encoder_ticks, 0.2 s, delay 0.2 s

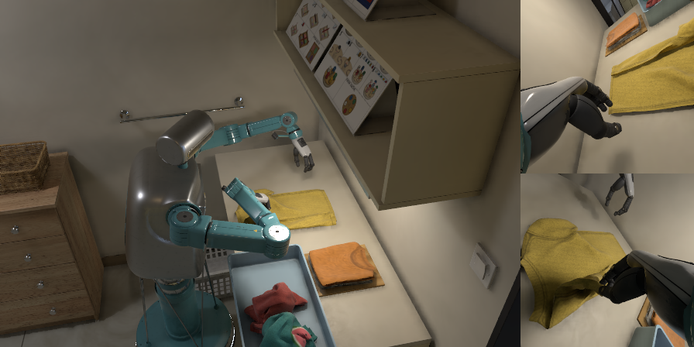R joints 94 20 -87 136 47 -95 86, 383 5 95, 1 1 -100, 90 43 1, 0, tips 15 43 122, 21 55 125, 5 55 124. L joints 79 41 -45 73 86 -81 -37, 624 260 117, 0 0 -100, -51 86 0, 37, tips 15 -21 124, 21 -73 126, 4 -73 125. Torso joints 208. Base. Camera 183 -1419 1378, 12 79 -60, 99 -17 -3
3117,2276,1062,3597,2582,969,3032,0,15,43,122,21,55,125,5,55,124,2946,2520,1534,2883,3030,1125,1626,37,15,-21,124,21,-73,126,4,-73,125,208,0,0,2048

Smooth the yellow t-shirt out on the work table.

3131,2289,1088,3621,2618,952,3033,0,17,55,117,20,44,121,5,52,123,2946,2519,1534,2883,3030,1125,1626,37,15,-21,124,21,-73,126,4,-73,125,208,0,0,2048
